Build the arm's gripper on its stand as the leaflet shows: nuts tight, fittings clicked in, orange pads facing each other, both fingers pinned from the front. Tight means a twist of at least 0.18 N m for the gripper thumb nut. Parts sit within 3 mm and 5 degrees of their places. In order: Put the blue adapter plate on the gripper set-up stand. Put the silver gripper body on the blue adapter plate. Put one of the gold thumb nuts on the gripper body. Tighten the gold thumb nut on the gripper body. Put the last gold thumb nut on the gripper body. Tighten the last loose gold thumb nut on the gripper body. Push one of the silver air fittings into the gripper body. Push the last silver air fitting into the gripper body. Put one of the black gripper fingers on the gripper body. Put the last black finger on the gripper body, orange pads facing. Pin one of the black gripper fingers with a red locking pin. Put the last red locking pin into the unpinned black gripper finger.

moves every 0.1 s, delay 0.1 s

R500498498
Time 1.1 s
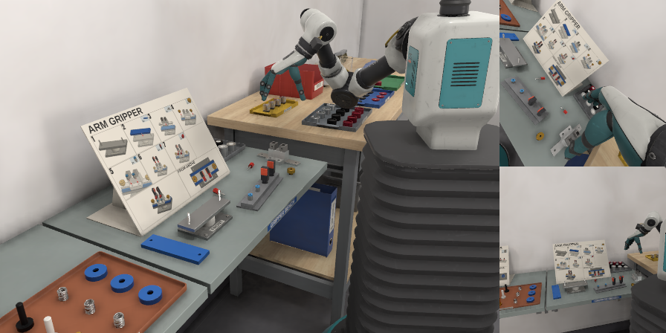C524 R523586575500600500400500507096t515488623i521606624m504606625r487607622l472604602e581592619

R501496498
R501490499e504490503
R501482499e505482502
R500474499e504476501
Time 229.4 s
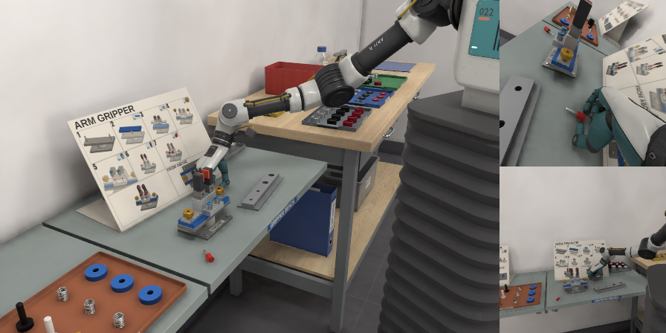C524 R472649538509599491431500428015t517526607i517568608m506543574r490540566l479539559e557573555

hold
Rt500505500i500495500
hold
Ri501495500
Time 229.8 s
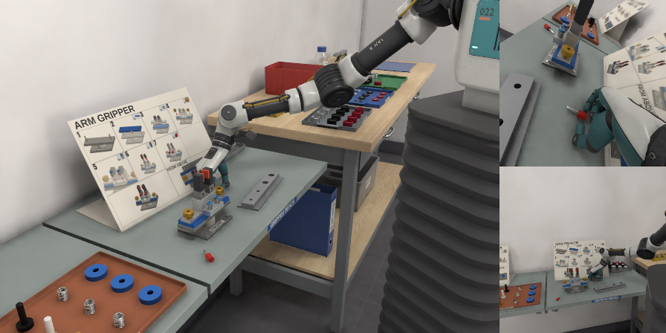C524 R472649538509599492431500428014t518527606i517567608m506543574r490540566l479539559e557573554

Ri501495500
Ri501495500
Rt500502500i500497500
Rt500503500i499500500
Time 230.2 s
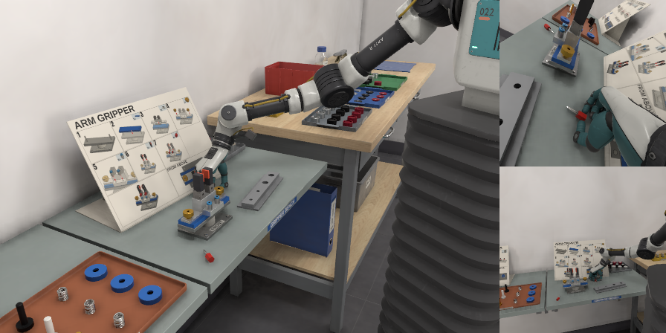C524 R472649538509599492431500428006t518531606i519560608m506543574r490540566l479539559e557573554

R502499499t501505498i501494498m500500499r500500499l500500499
Rt501511494i502488493m500500497r500500497l500500497
R502498499t501515492i503484491
R502494499t501513493i502488493m500500497r500500497l501500497
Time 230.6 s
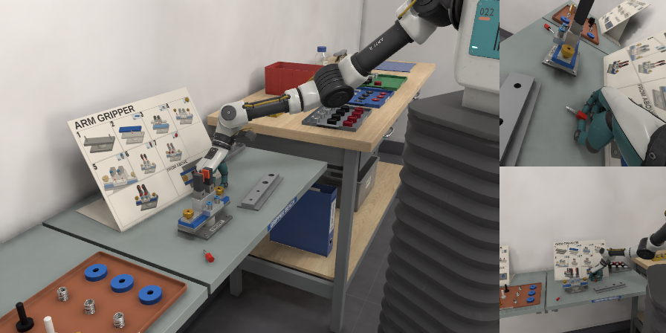C524 R472650538509599491431500428003t518533605i518558607m506543572r490540565l479539558e557573554

R501490499t501512495i502489496m500500497r500500497
R501487500t502510496i498491497m500500497r500500497l501501498
R502484500t503508496i496493497m500500497r500500497l500500498
R507481497501504501500t503506497i499494497m500500497r500500497l500500498
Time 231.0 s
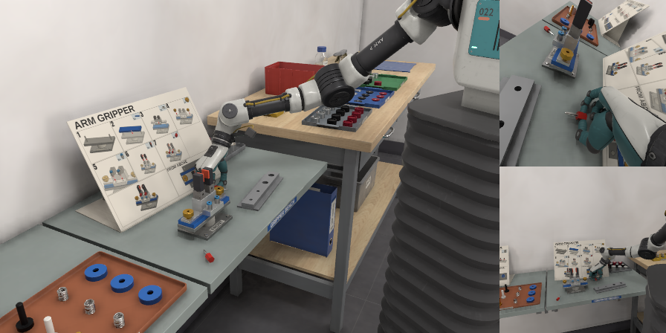C524 R472647538509599492431500428001t516534606i520557607m506543568r491540561l479540555e558573556

R513479493502509501500t502504497i501496498m500500497l500500498
R518481490502513501500t501502498i501497499m500500497r499501498l500501498
R520483488502516501500t500501499i500498499m500501498l500501499
R522486487502517502500t499500499i500498499m500501501r499502500l500501500
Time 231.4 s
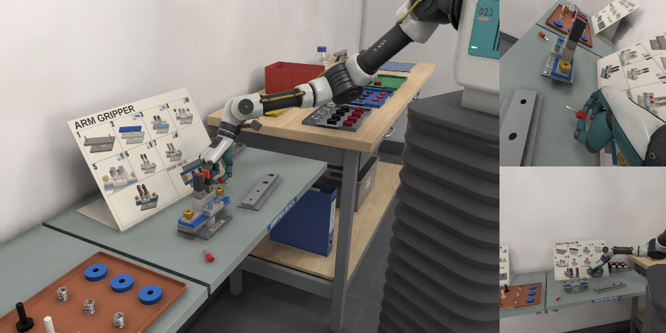C524 R476640536507600493423501436002t519534606i519558608m506544564r490540558l479540552e568574566

R522486486501517502500i500498499m500500503r500501502l500500502
R522487485501517501500m500500504r500500503l500499503
R520487485502517501500t500502499i500497499
R520487486503517500500t501503498i501496498m500501500r500500499l501500500
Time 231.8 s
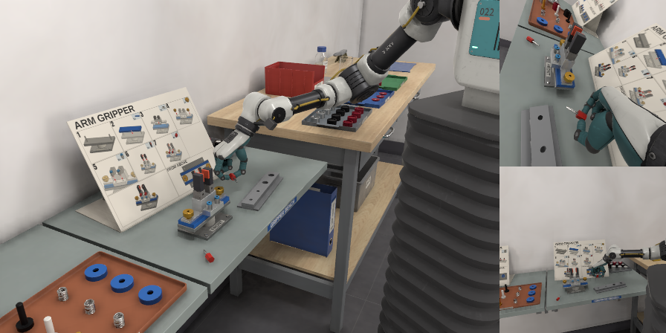C524 R485634531503600494410500457004t518533606i518558608m506544567r490542560l478540554e580576573

R520487486502517500500t500504498i501495498m500500497l501501498
R520487486502516501500t500504498m500500497r500501497
R520488487503516501500m500500497l500501498
R518489488503515500500r500501498
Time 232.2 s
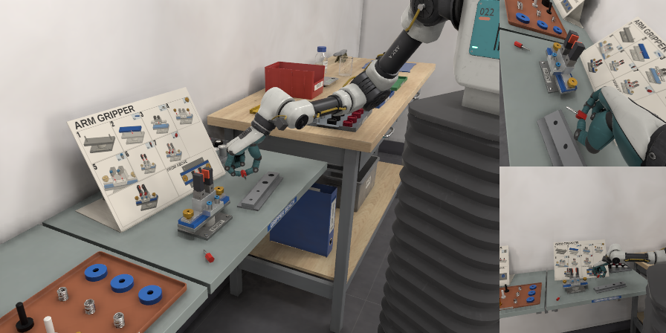C524 R492630526501600497403500477003t518533606i519558608m506544565r490542559l479541553e588581570

R514491490502512500500t500503499m500501500
R508494494501507500500t500502499i500496499m500500501r500500501l500500501
R503497497i500497499m500500502l500499501
Rm500499502r500499502l501499502
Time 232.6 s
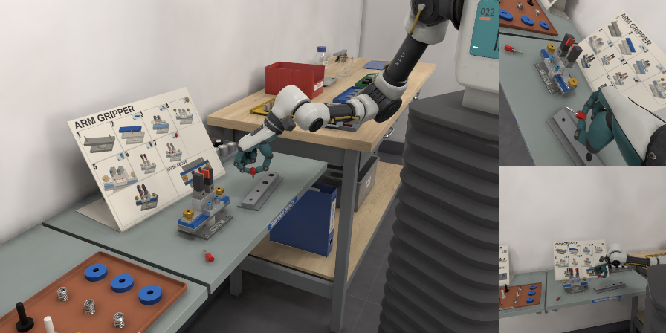C524 R499625522499600500400499498003t518533606i518558608m506545564r490542557l478542552e593587563

Rt500501499m500499503r500499502l501499502
Ri501498499m500499503r500499502l501499502
Rt500500499m500500503r500499503l500499502
R500499498i500498499m500500503l500500502
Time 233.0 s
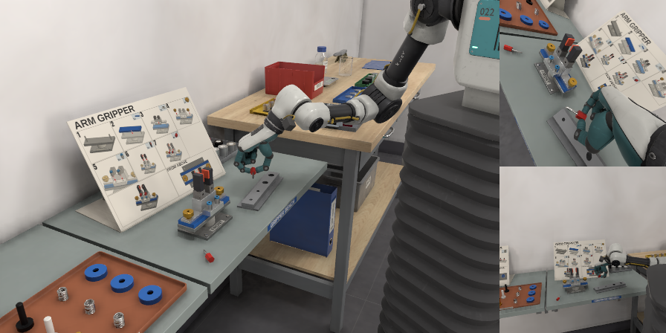C524 R499625522500600500400500498003t518533606i518558608m506543567r490541560l479540554e593587563

R500500497m500500503r500500502l500500502
Rt500502499i501496498m500500501
Rt500504499i501495498m500500498r500501499l500500499
Rm500500497r500500497l500501498
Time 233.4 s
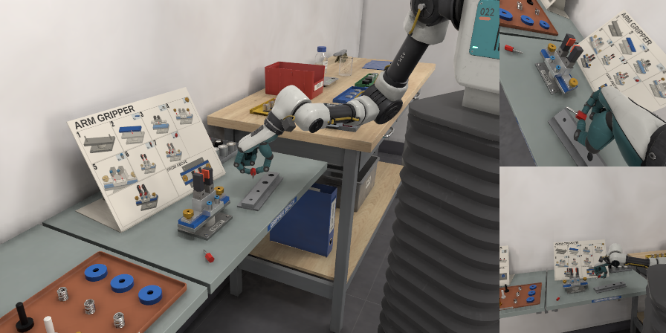C524 R499626521500600500400500498003t518533606i518558608m506543570r490541563l479540557e593588562

R500499499m500500497r500500497l501501498
Rt500503498i500497498m500501498r500501498l500501498 B501501499
Rt500502499i500498499l500500499 B504505496
Rt500501499m500500501r500500501 B508510490
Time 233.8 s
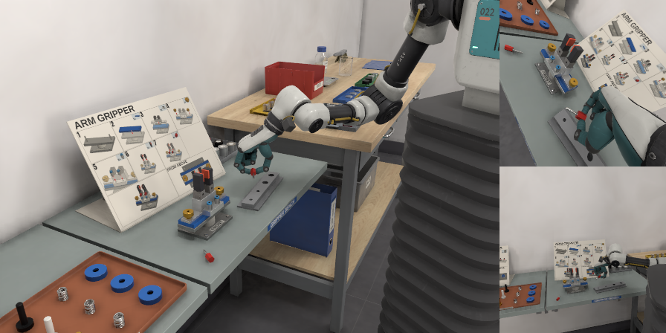C524 R499626521500600500400500498003t518533607i518558608m506544567r490541560l479541554e593588562

Rm500500502l501499502 B513516485
Rm500500503r500499502 B518522480
Rr500499502 B522527474
Rm500500502l500500501 B526532469
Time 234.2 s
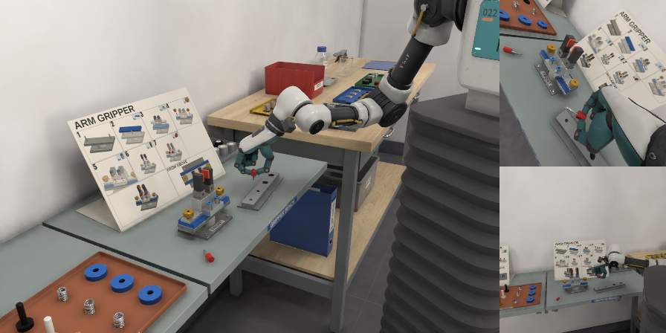C524 R500626519499600500400499502003t518533607i518558608m506544568r490541561l479540555e595588555

Rl500500501 B531537465
B534541461
B537544457
B540547455
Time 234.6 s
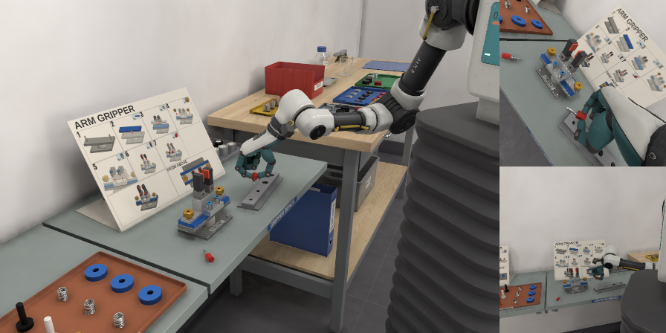C524 R501626513499600500401500512003t518533607i518558608m506544570r490540562l479540556e599588539

B543549453
B545551450
B547554447
B547554447
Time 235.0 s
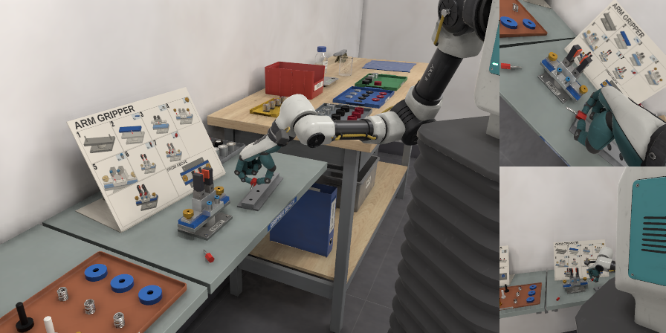C524 R500626505499600500404499526003t518533607i518558608m506544570r490540562l479540557e602588516

B548556445
B548555446
B547554447
R499499500500500499500 B546553448
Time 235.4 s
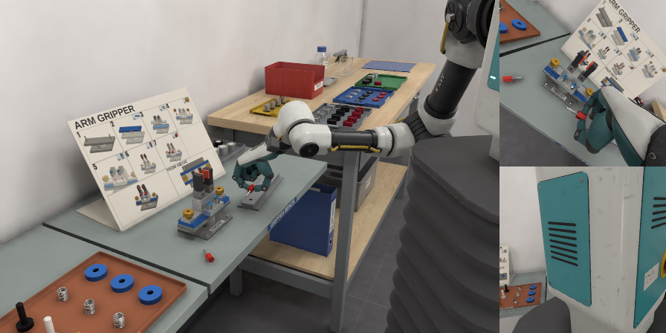C524 R499626495499600500409499541003t518533607i518558608m506544570r490540562l479540557e601588491

B544551450
B543550452
B539546456
B536543459
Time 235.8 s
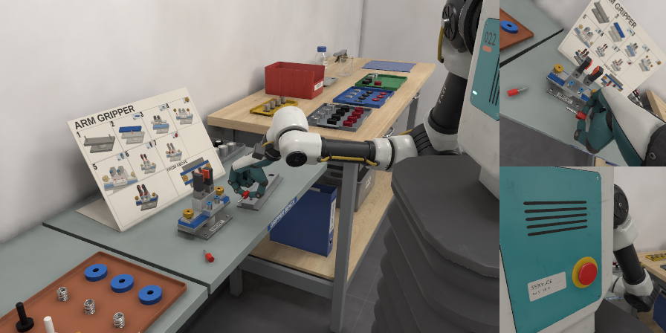C524 R496626487500600500416500555003t518533607i518558608m506544570r490540562l479540557e596588468

B533539462
B530535466
B526530471
B521525476
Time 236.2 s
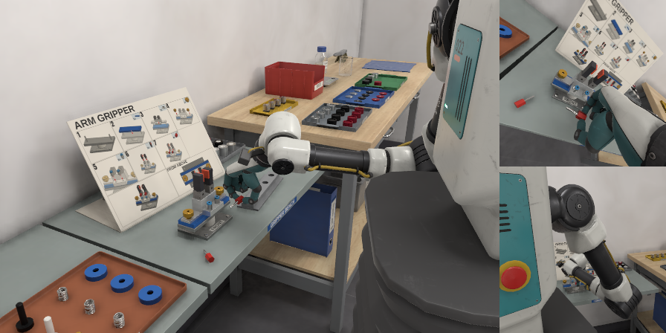C524 R492626481500600500423500564003t518533607i518558608m506544570r490540562l479540557e590588450

B516520481
B512514486
B507508492
hold
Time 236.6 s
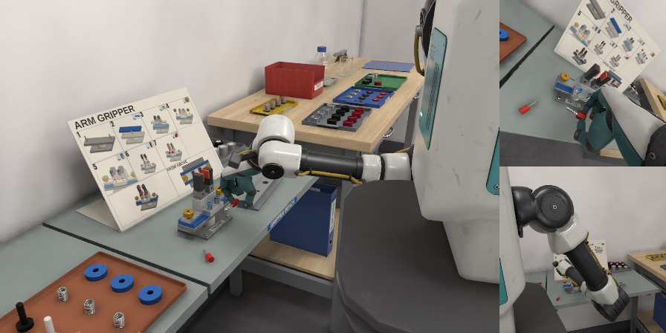C524 R490626478501600500427500569003t518533607i518558608m506544570r490540562l479540557e586588441

hold
R501498499500501500500
R499498498500507501500
R497498498500513501500
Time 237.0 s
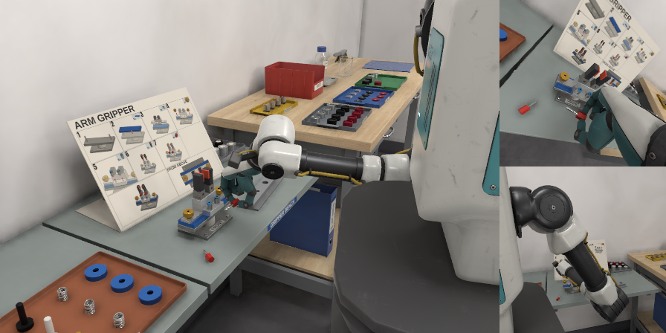C524 R491626478500600500428500569003t518533607i518558608m506544570r490540562l479540557e585588440

R496498499499517501500
R496498501499519501500
R497498501499519501500
R498498501500519501500
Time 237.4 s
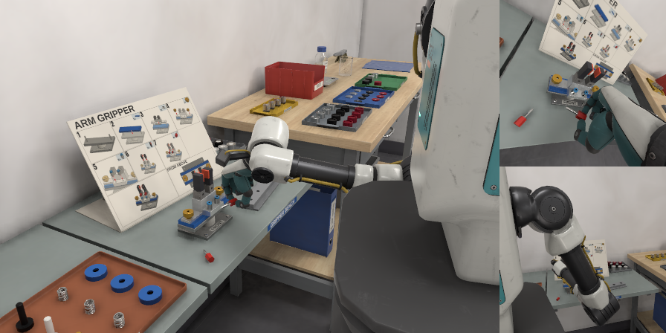C524 R489626478498600499446500584003t518533607i518558608m506544570r490540562l479540557e580592434

R498498501500519501500
R497498500500519502500
R497498500500520502500
R497498500500520501500
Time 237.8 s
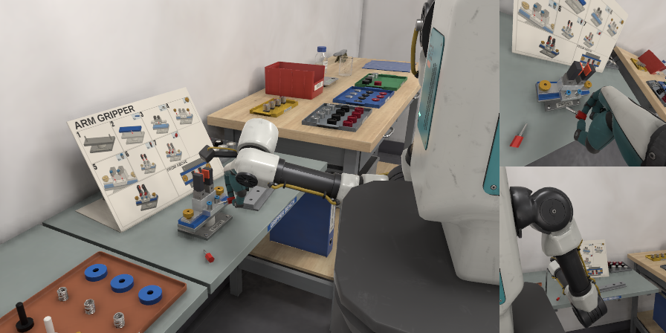C524 R488625479495600499471500596003t518533607i518558608m506544570r490540562l479540557e572595428

R497499500500519501500
R497498500500519502500
R497498500500519502500
R497498500500519502500
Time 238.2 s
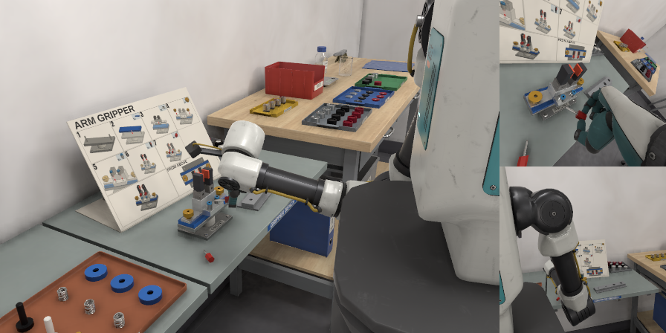C524 R487625479492600500500500600003t518533607i518558608m506544570r490540562l479540557e564596424

R497498500501520501500
R497498500501519501500
R496498500501519501500
R495499502501517501500
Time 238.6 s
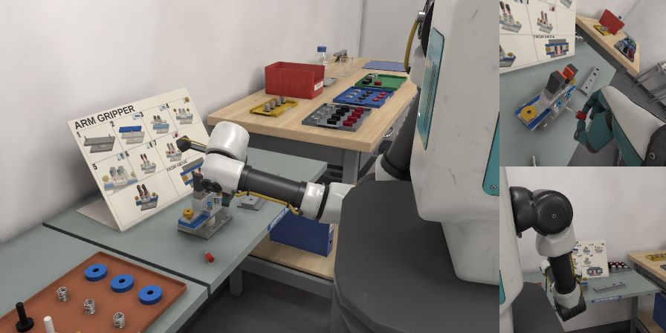C524 R486625480490600503525500597003t518533607i518558608m506544570r490540562l479540557e555595422

R490501505501514501500
R486502508500509501500
R489500505500505501500t499501499
hold
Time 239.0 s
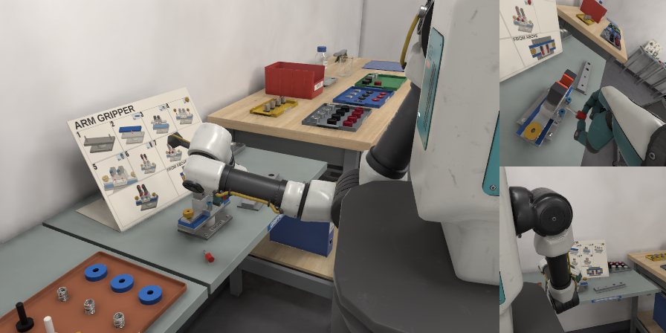C524 R482626482490599506547500588003t518533607i518558608m506544570r490540562l479540557e546593422

hold
R501498499
hold
R498499498501500502500
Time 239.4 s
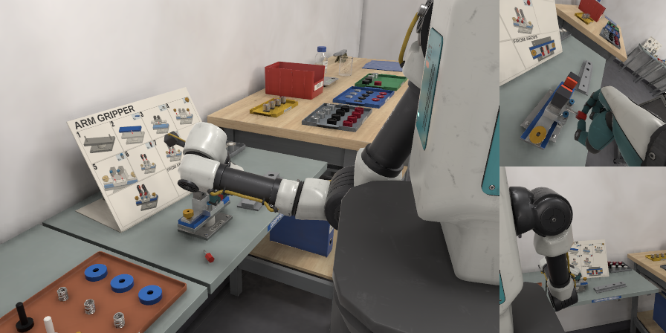C524 R481626483489599506549500587003t517533606i518558608m506544570r490540562l479540557e545592422

R495500497502500504500m500500499
R495500498l500500499
hold
R498498500
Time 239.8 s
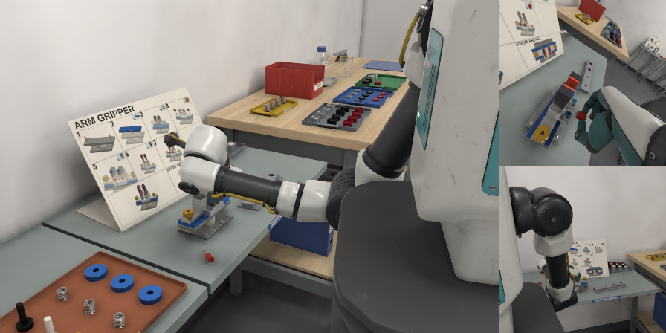C524 R479626482486599508549500587003t517533606i518558608m507544569r490540562l479540556e545593421

R498498501
R497498501
R498498501
hold
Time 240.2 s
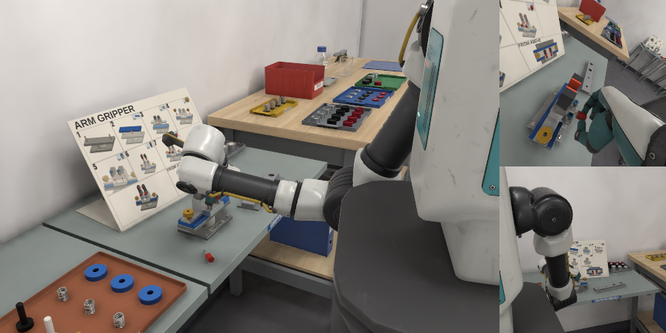C524 R478626483486599508549500587003t517533606i518558608m507544569r490540562l479540556e544592422

R500498499
hold
hold
hold
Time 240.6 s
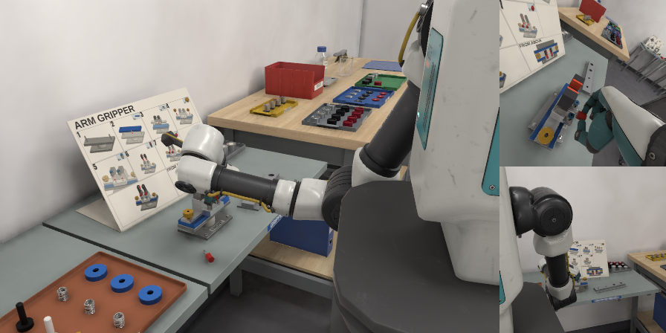C524 R477626483486599508549500587003t517533606i518558608m507544569r490540562l479540556e543592422

hold
R501498499
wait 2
R498498501501500501500
R494499503502501502500
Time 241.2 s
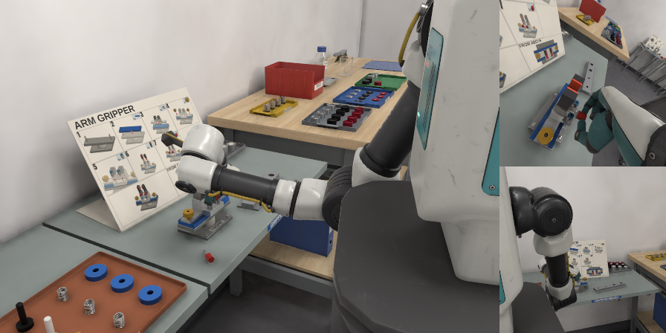C524 R477626483486599508548500587003t517533606i518558608m507544569r490540562l479540556e544592422

R491499504
R491498503
R492498503
R494498503
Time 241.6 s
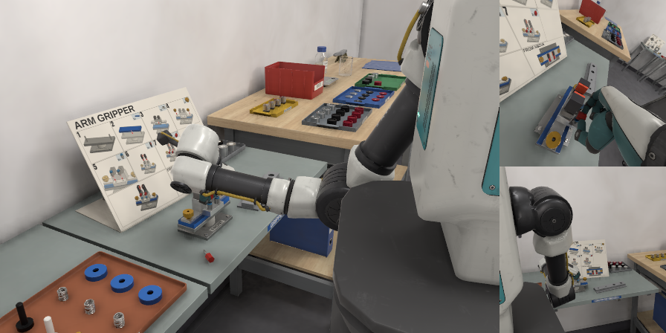C524 R474626485484598509549500587003t517533606i518558608m507544569r490540562l479540556e541591423

R497498501
hold
R500498499
hold
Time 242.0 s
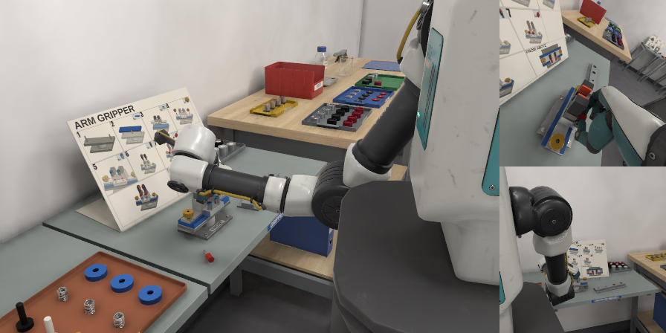C524 R473626486484598509549500587003t517533606i518558608m507544569r490540562l479540556e539590423

hold
Ri500499500
Rt500499500i500501500
Rt500496501i500503500
Rt500494500i500505499
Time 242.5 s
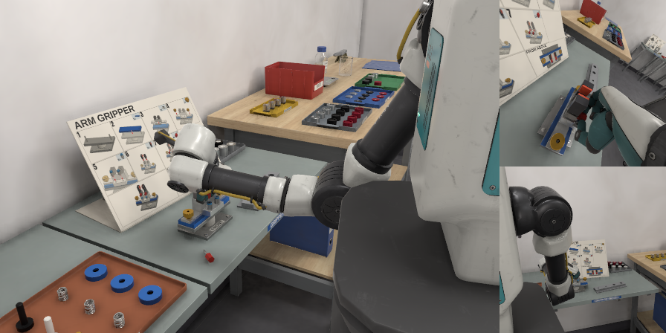C524 R472626486484598509549500587005t517532607i518559608m507544569r490540562l479540556e539590423

Rt500492500i499509499m500500502r500500502l500500502
Rt500496500m500500504
Rt500499500i499504500r500500502
R502498498r500500502l500500502
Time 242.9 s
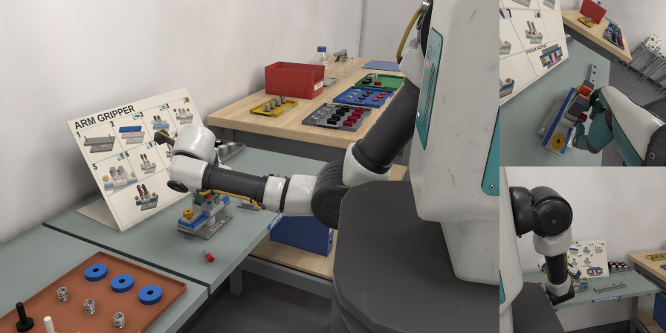C524 R472626486484598509549500587016t517525607i517568607m507544572r490540564l478540557e539590423

R511496492500501501500m500500501
R519495486500504501500
R515496483501509501500
R505498484501515501500m500500501
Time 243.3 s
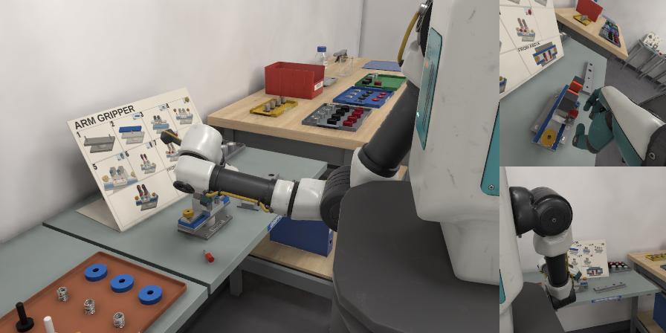C524 R477625483484598510553500585016t517525607i517568608m507544574r490540566l478540559e543592422

R497501486501518501500
R493502488502519501500
R493502488502519501500
R494502485502519502500
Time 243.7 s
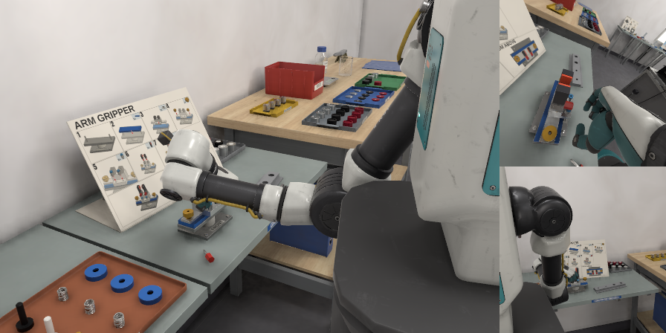C524 R476626478485597517573499568016t517525607i517568608m507544574r490540566l478540559e537591417

R496504475502517502500
R498508464501515501500
R501511456501509501500
R503514456
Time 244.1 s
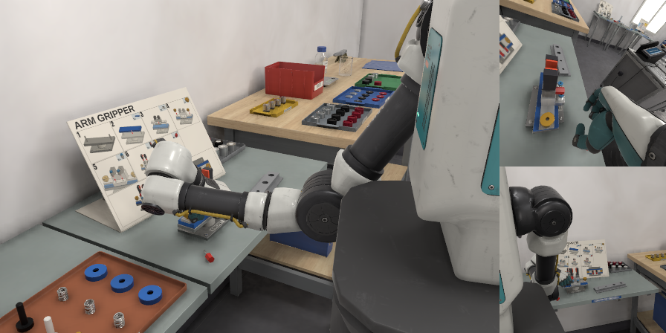C524 R475629466488597522587500549016t517525607i517568608m507544574r490540566l478540559e531589411

R504521468
R502525484
R501517494
R500506498
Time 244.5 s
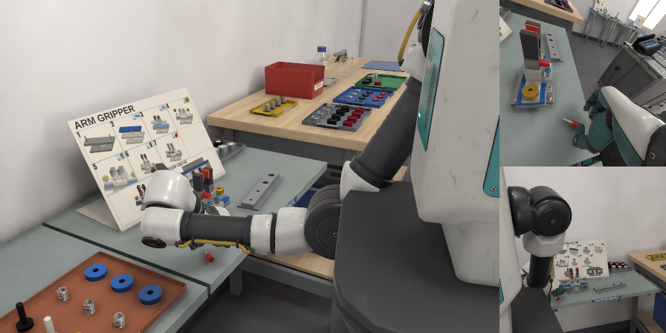C524 R476639455488597523587500549016t517525607i517568608m507544574r490540566l478540559e533590401

hold
hold
R500509498
R499521497
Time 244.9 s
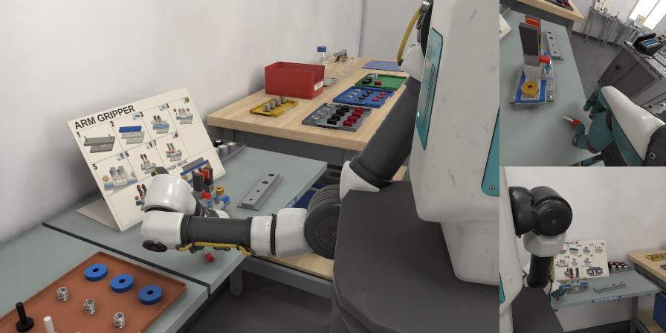C524 R476640455487597523587500549016t517525607i517568608m507544574r490540566l478540559e533590401

R499523498
R499518499
R500509500
R501502499
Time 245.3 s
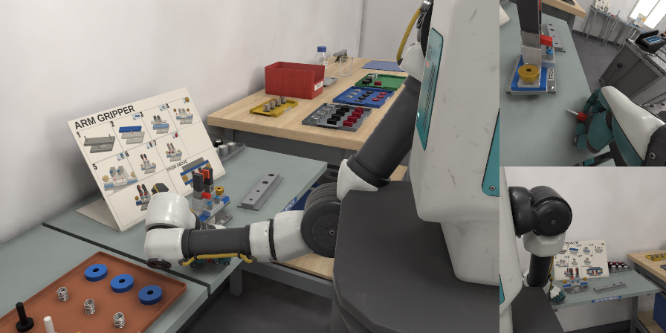C524 R475649454488597523587500549016t517525607i517568608m507544574r490540566l478540559e532590402

hold
hold
Rt501505500i501495500
hold
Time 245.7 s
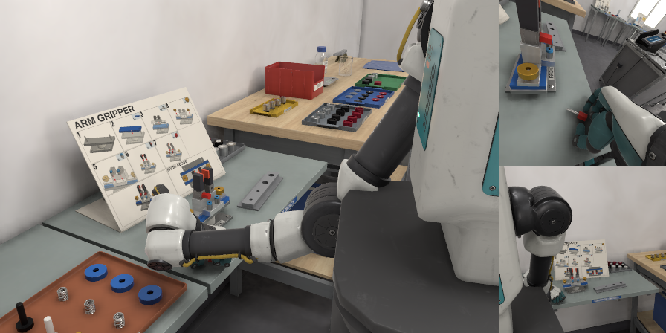C524 R475649454487597523587500549015t517526607i517568608m507544574r490540566l478540559e532590402

Ri501495500
Ri500495500
Rt500501500i500495500
Rt500502500i500497500
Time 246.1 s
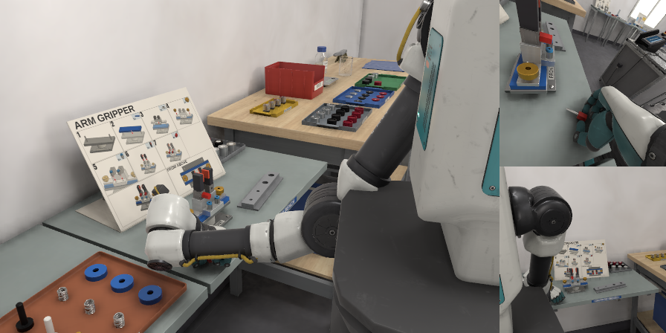C524 R475649454487597522587500549007t518531607i518561608m507544574r490540566l478540559e532590402

Rt500503500
Rt500502498i501497498m500500499
Rt501509495i502490495m500500497r500500498l501500498
Rt502514492i503485491r500500497
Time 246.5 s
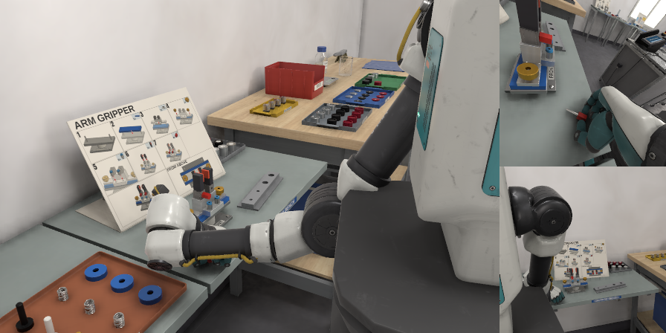C524 R475649454487597523587500549005t518532607i518560608m507544574r490540566l478540559e532590402

Ri502487493m500500497l501500497
Rt501512495i502489495m500500497r500500497
Rt501510495i499491496m500500497r500500497l500500498
Rt502508496i497493497m500500497l500500498
